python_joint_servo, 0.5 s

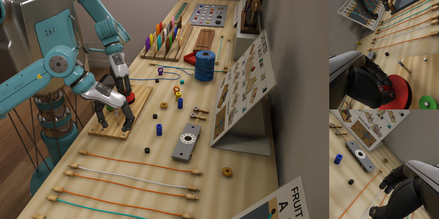R joints 32 47 -19 117 44 -83 22, 495 -292 161, -1 0 -100, 98 20 -1, 41, tips 15 19 124, 21 75 125, 4 75 125. L joints 41 6 -58 112 19 -89 28, 402 -65 111, 0 0 -100, -77 64 0, 11, tips 15 -31 124, 21 -54 125, 5 -61 125. Torso joints 325. Base. Camera 814 -808 643, -26 77 -59, 95 31 -1
right.servo_j([0.557, 0.827, -0.326, 2.038, 0.776, -1.447, 0.384])
right.gripper.move(0.041)
right.move_thumb(0.015, 0.019, 0.124)
right.move_index(0.021, 0.075, 0.125)
right.move_middle(0.004, 0.075, 0.125)
left.servo_j([0.715, 0.113, -1.015, 1.955, 0.326, -1.546, 0.496])
left.gripper.move(0.011)
left.move_thumb(0.015, -0.031, 0.124)
left.move_index(0.021, -0.054, 0.125)
left.move_middle(0.005, -0.061, 0.125)
torso.move(0.325)
base.move(0.000, 0.000, 0.000)

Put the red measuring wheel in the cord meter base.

right.move_middle(0.005, 0.075, 0.125)
left.servo_j([0.700, 0.121, -1.023, 1.937, 0.314, -1.512, 0.491])
left.gripper.move(0.000)
left.move_thumb(0.016, -0.047, 0.119)
left.move_index(0.020, -0.045, 0.122)
left.move_middle(0.005, -0.055, 0.123)
